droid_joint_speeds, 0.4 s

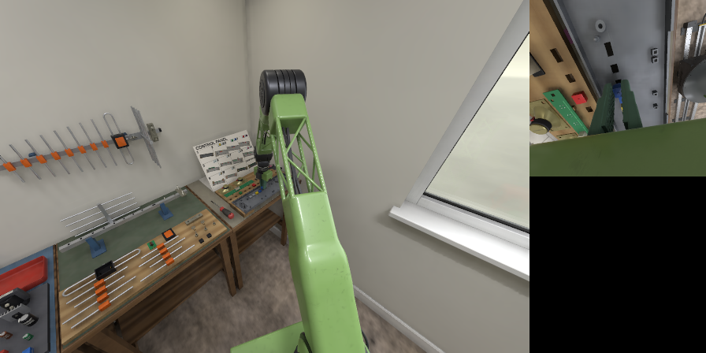R joints 5 44 101 0 35 56, 868 -66 16, 0 0 -100, -87 -49 0, 13. Torso joints 555. Base. Camera 25 170 701, 79 -23 -56, -28 -96 0

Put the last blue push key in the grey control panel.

[0.01, 0.01, 0.00, 0.00, -0.01, -0.01, 0.92, 0.000, 0.000, 0.000, 0.000]
